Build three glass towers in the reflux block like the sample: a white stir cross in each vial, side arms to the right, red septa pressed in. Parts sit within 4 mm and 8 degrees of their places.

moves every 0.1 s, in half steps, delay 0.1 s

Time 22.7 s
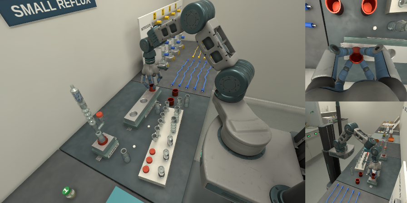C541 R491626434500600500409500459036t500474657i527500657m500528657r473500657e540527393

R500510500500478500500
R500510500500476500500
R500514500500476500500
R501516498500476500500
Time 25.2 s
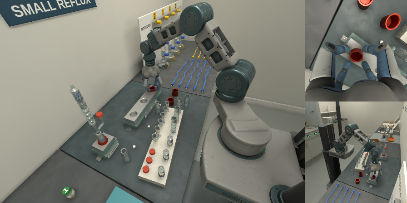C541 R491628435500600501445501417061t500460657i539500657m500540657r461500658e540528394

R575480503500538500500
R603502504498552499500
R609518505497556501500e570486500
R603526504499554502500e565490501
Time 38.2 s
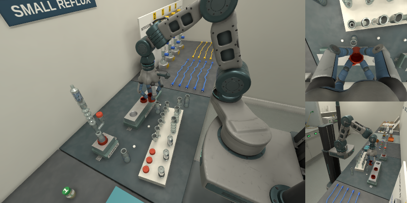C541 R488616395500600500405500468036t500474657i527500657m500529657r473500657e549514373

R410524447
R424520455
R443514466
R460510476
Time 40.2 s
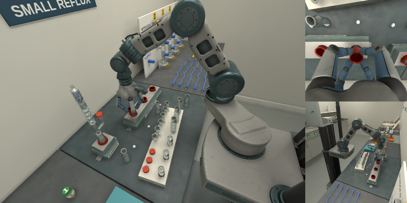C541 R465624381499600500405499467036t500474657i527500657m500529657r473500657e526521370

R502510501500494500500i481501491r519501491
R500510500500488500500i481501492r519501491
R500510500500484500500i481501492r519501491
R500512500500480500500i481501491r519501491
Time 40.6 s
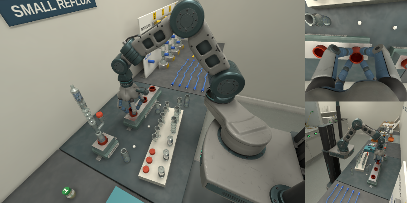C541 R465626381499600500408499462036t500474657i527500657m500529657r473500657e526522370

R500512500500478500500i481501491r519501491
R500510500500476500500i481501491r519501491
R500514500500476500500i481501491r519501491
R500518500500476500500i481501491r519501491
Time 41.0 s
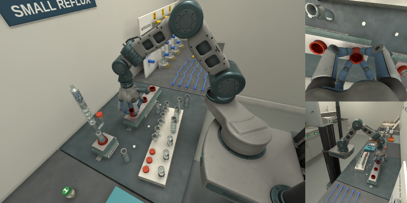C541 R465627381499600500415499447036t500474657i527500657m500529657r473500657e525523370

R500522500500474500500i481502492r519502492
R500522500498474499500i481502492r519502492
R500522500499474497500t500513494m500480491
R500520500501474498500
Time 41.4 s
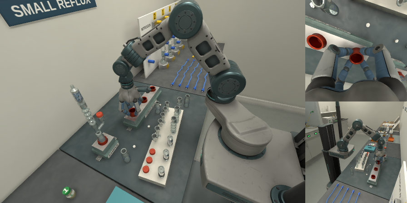C541 R465628381498600499425498434036t500474657i527500657m500529657r473500657e525523371

R501516498501476498500
hold
hold
R501512498500482500500
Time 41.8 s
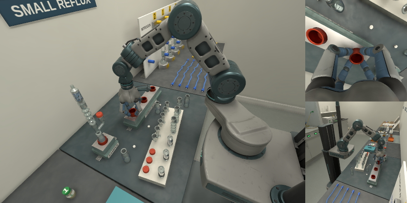C541 R465629381499600499433499426036t500474657i527500657m500529657r473500657e524524371

R501514498500470500500
R501512498499476497500
hold
hold
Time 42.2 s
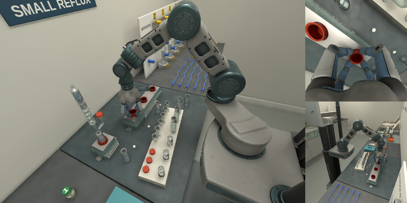C541 R465631381500600499444499417036t500474657i527500657m500529657r473500657e524524371

hold
hold
R500500500
Rt500507497i490500496m500490496r510500496
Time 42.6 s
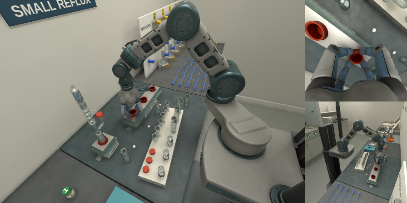C541 R465631381500600499445499417036t500474657i528500657m500529657r473500657e523524371

R500502500t500499500i499500500m500499500r499500500
Rt500498500i502500500m500502500r498500500
Rt500496500i504500500m500504500r496500500
Rt500492500i508500500m500507500r493500500
Rt500491500i508500500m500507500r492500500
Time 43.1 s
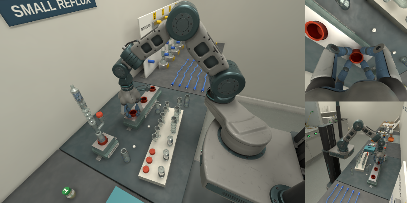C541 R465631381500600499445499417043t500471657i531500657m500532657r470500657e523524371

Rt500494500i504500500m500503500r495500500
hold
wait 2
R500494500
R502482501
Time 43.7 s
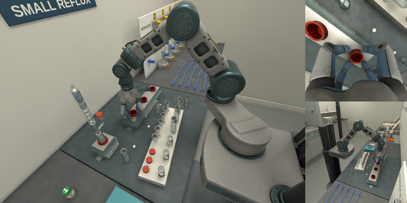C541 R465631381500600499445499417054t500463657i536500657m500537658r464500657e523524371

R499472487
R498468460
R496474426500504500500
R493482398500512500500e505490459
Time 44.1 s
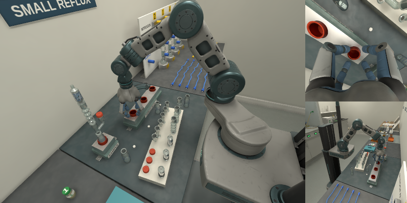C541 R465626377500600499445499417054t500463657i536500657m500537658r464500657e525522369

R492490380500526500500
R493494377500544500500
R494494377501554498500
R494496381501558498500
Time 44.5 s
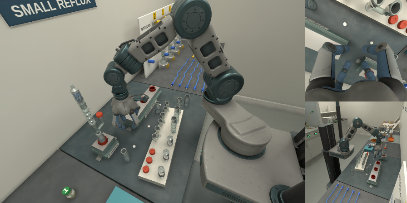C541 R463623350499600500426499433054t500463657i536500657m500537658r464500657e524519355

R492496396500552500500
R494496414498540499500
R496496435498526499500
R497498453498516499500
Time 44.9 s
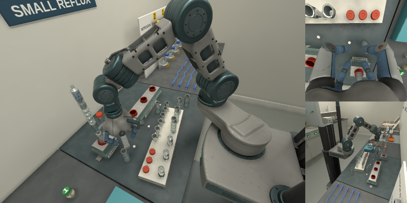C541 R462622330500600500409500460054t500463657i536500657m500537658r464500657e521519348

R498500471500508500500
R499500487500504500500
R501500494
hold
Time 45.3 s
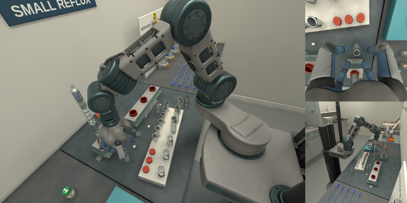C541 R461622323500600500405500467054t500463657i536500657m500537658r464500657e519520345

R500502500
hold
hold
hold
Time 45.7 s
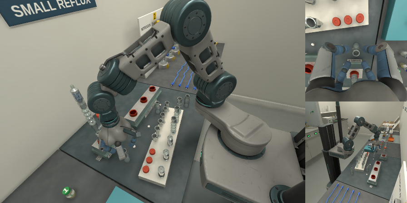C541 R461622323500600500405500467054t500463657i536500657m500537658r464500657e519520345

R500516500t500504500i495500500m500495500r504500500
R500532500
R500538500m500495500
R500534500t500503500i495500500m500495500r504500500e490518498
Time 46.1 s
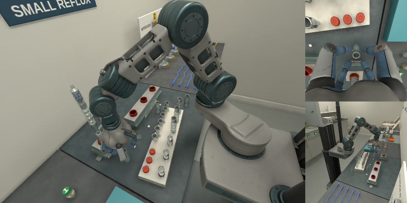C541 R462627323500600500405500467047t500467657i532500657m500533658r467500657e518521344

R500524500t500503500m500495500r504500500
R500514500t500503500i495500500m500495500r504500500
Rt500503500i495500500m500495500r504500500
Rt500503501i495500500m500495500r504500501
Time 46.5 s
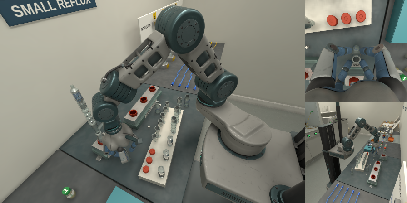C541 R461631322500600500405500467038t500470657i528500657m500527658r471500657e516523344

Rt500503501i495500500m500495500r504500501
Rt500504500i495500500m500495500r504500500
Rt500505500i495500500m500495500r506500500
Rt500505500i495500500m500495500r506500500
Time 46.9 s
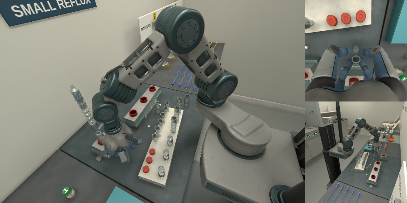C541 R461631322500600500405500467028t500474657i522500657m500521658r475500658e516523344

Rt500505500i495500500m500495500r505500500
Rt500501500i499500500m500499500r502500500
Rt500504498i493500497m500493497r507500497
Rt500507496i488500493m500487493r513500493
Rt500510495i484500491m500483491r517500491
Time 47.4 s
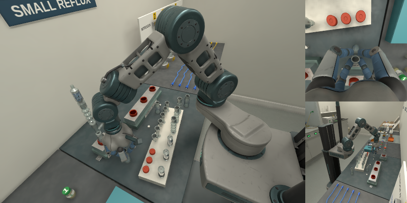C541 R461631322500600500405500467022t500478658i519500658m500519658r479500658e516523344

Rr516500492
R500490504m500485492
R501480513i485500493
R502470540
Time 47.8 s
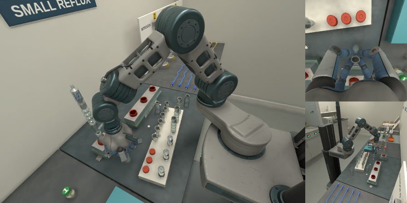C541 R461630323500600500406500467021t500479657i519500657m500518657r480500657e516523344

R503464567
R505456592
R506452605
R507450613
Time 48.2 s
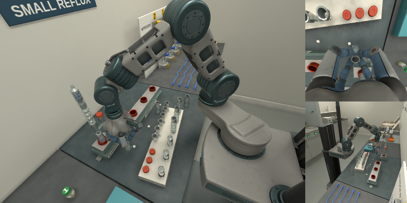C541 R462623336500600500405500467021t500479657i519500657m500518657r480500657e522520351

R506450614
R505452612
R505458607
R505470592
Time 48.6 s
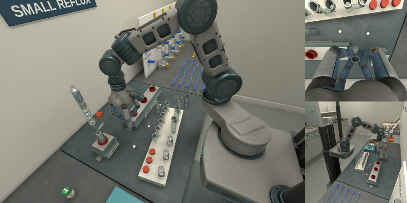C541 R463611363500600500406500467021t500479657i519500657m500518657r480500657e530517363

R503480576
R501494557
R501504542
R500508524
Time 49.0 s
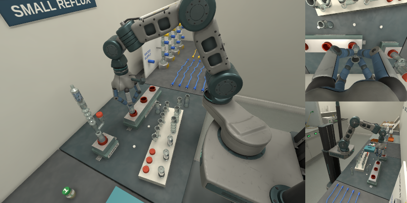C541 R464608377500600500406500467021t500479657i519500657m500518657r480500657e531517367

R500508509
R500506500
R500504500
R500504500
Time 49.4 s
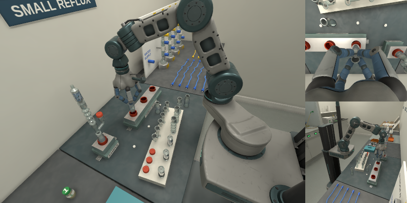C541 R464609381500600500406500467021t500479657i519500657m500518657r480500657e530518368

hold
R500502500
hold
hold
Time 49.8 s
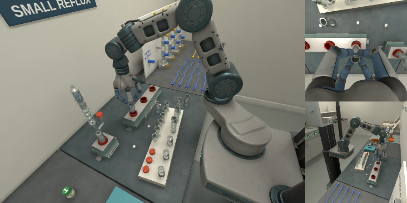C541 R464610381500600500405500467021t500479657i519500657m500518657r480500657e530518368

hold
R502506496
R501514494
R500522496
R500526500
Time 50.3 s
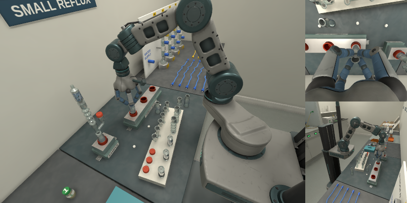C541 R464613380500600500406500467021t500479657i519500657m500518657r480500657e529518368

R502532501
R500536500
R500530500e493514506
R500522500
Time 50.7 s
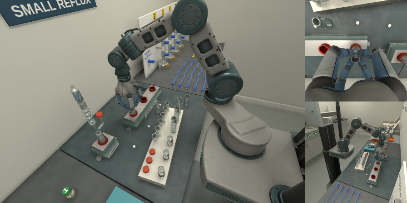C541 R464619380500600500406500467020t500479657i519500657m500518657r480500657e527520369

R502510501
hold
hold
hold
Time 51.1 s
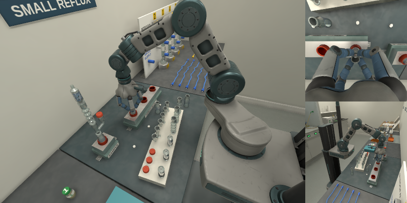C541 R464621380500600500405500467020t500479657i519500657m500518657r480500657e527521369

R500502500t500506497i488500494m500488494r512500494
Rt500502499i496500498m500496498r504500498
R500502500t500499500i501500500m500501500r499500500
R500500500t500497500i503500500m500503500r497500500
R500490500t500495500i505500500m500505500r495500500
R502476501t500489500i513500500m500514500r489500500
R514456508500502500500t500493500i511500500m500512500r491500500
R532446516500504500500i507500500m500508500r494500500
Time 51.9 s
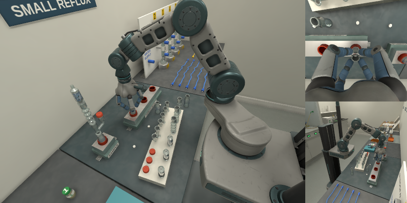C541 R465618380500600500405500467039t500470657i528500657m500527658r471500658e530519369

R563462530500506500500r498500500
R590486540500508500500
R602510546498510499500
R601524545498508499500
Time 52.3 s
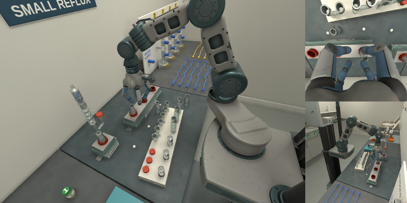C541 R477611386500600500404500472045t500468657i532500657m500532658r468500658e541515370

R584532537500506500500
R564532528500506500500
R539530520
R521528512
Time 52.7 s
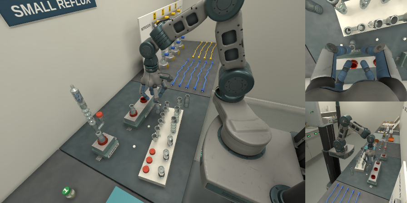C541 R495617394499600500403499477045t500468657i532500657m500532658r468500658e553513373

R509520504
R504512500
R502506501
hold
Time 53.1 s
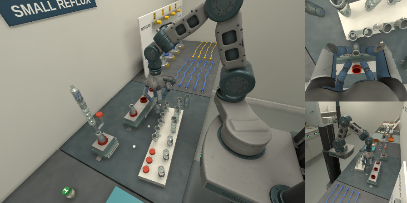C541 R498622396500600500403499477045t500468657i532500657m500532658r468500658e553514374

hold
hold
R498516499t500504501i495500500m500495500r505500500
R498532499
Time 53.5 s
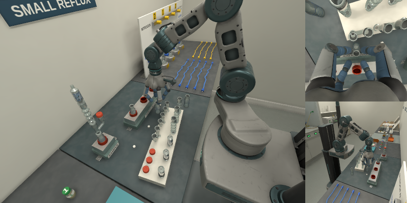C541 R498622396500600500403499477045t500468657i532500657m500532658r468500658e552514374

R500538500501502498500t500504500i495500500m500494500r505500500
R500534500t500506500i495500500m500494500r505500500
R500524500500500500500t500506500i495500500m500494500r505500500
R500514500t500505500i495500500m500494500r505500500
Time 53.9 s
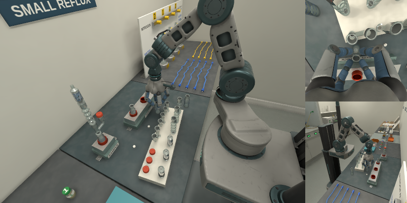C541 R498630396501600500402501478032t500475658i526500657m500525658r474500658e548516375

Rt500506500i495500500m500494500r505500500
Rt500506500i495500500m500494500r505500500
Rt500501500i495500500m500499500r506500500
Rt500503498i496500498m500495497r504500498
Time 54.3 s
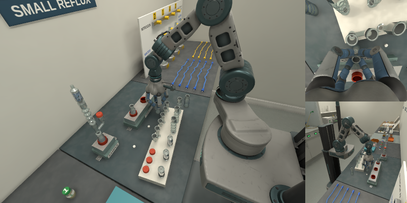C541 R498631396500600500403500478023t500479659i521500658m500521659r479500659e547517376

Rt500507496i491500495m500488494r510500495
R500500500t500511495i486500492m500483492r515500492
R500488500t500511495i485500493m500483492r516500492
R497470501r515500492
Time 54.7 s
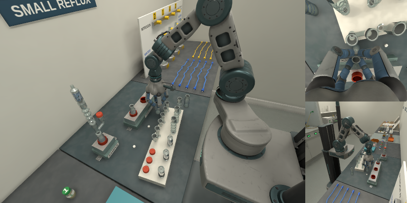C541 R499631396500600500403500478021t500480657i520500657m500520658r480500658e547517376

R491442505500496500500i486500493
R480422511500494500500
R459414523500492500500
R438420536500490500500
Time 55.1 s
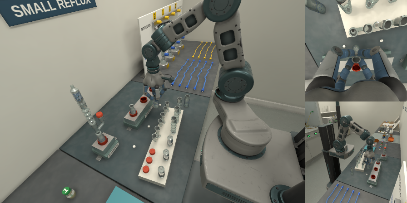C541 R495617397500600500403500475021t500481657i520500657m500520658r480500657e551514374

R429442541500490500500e460516517
R430464539501492498500e449524521
R447490531
R462510522500498500500
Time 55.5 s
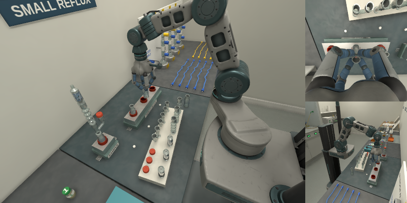C541 R480607406501600500405501469021t500481657i520500657m500520658r480500657e541518378

R480514511
R492512503
R498508499
hold
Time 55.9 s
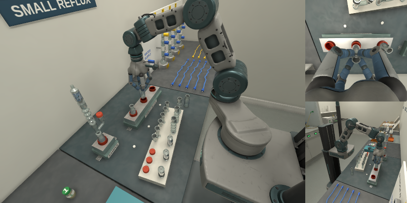C541 R477609408501600500405500468021t500481657i520500657m500520658r480500657e538519379

R500502500
R502502501
R500502500
R500502500
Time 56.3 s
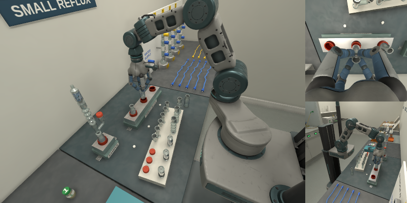C541 R477610408500600500405500468021t500481657i520500657m500520658r480500657e538519379

hold
hold
hold
R503506499
R503514497
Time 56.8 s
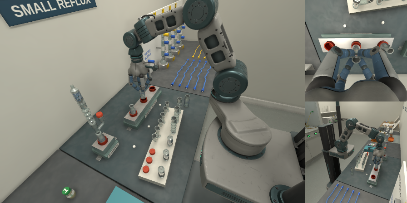C541 R477610408500600500405500468021t500481657i520500657m500520658r480500657e538519379

R503522499
R500526500
R500532500
R500534500
